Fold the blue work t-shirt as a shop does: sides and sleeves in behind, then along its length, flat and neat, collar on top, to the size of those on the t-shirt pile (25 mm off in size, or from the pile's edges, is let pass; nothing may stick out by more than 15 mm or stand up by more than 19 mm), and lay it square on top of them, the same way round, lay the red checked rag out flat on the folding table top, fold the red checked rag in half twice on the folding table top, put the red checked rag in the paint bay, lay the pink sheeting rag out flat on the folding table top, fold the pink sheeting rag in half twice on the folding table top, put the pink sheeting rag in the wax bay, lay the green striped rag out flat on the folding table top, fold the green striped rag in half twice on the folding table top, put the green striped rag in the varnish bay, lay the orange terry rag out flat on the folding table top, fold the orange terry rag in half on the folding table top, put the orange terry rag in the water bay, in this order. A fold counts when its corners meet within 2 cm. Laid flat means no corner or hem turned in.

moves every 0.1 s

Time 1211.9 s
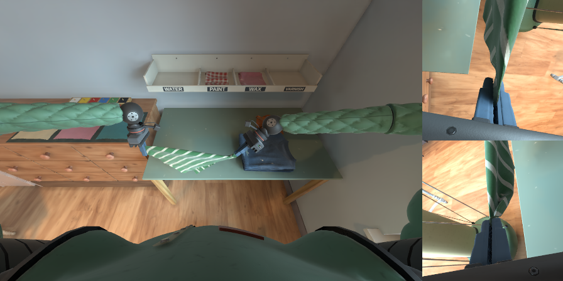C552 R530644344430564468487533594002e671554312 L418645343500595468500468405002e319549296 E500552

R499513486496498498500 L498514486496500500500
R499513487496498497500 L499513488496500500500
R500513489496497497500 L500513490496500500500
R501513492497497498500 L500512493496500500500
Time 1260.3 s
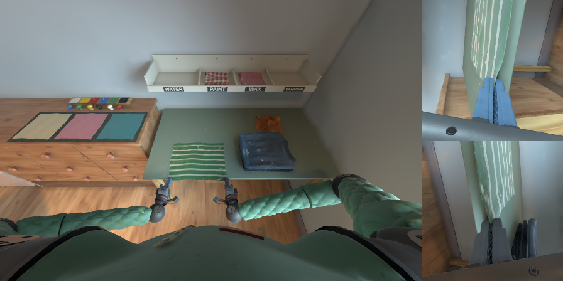C552 R523709340490529595491404528003e640636298 L436709341510528595491596473003e331624256 E500552

hold
R501499499
L501499499
hold
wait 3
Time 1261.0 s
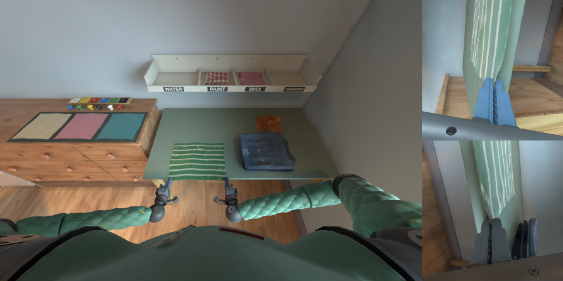C552 R523709340490529595492404528002e640636298 L436709341510528595491596473002e331624256 E500552

R501497500497500500500 L500496500497500500500
R501495501493500500500 L500494501493500500500
R500492502489500500500 L501492503488500500500
R500490503485500500500e508484511 L501491504485500500500
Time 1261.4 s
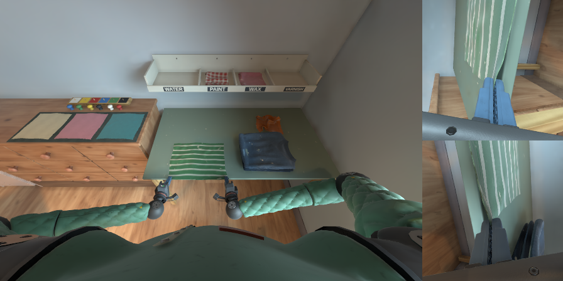C552 R523707341490541591492409540002e642633299 L436707342510540591491591461002e329621257 E500552

R501488504483500500500 L501489504484500500500
R501488504483500500500 L501488504484500500500
R501488504484500500500 L500488504483500501500
R500489504484500500500 L500488504483500501500
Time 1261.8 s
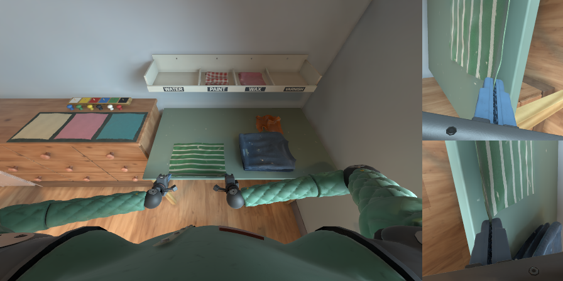C552 R523702343491562578492421561002e647626303 L436702344510561578490579439002e325613261 E500552

R500488505484500500500e504481517 L500487505483500500500
R499486506483500500500 L500486506484500500500
R500484508483500500500 L500484507483500500500e496481523
R500483509484500500500 L500483508483500500500e498481524
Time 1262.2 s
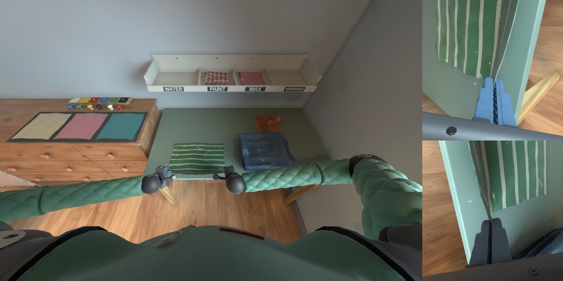C552 R522696346490579560492439579002e649617309 L435696347510579561491562422002e323605269 E500552

R501482511483500500500 L500481511483500500500e500483525
R500482513483500500500 L501481512483500500500e501485525
R500483514483500500500 L500483514484500500500e503486526
R501483515484500500500 L499484516484500500500e505488526
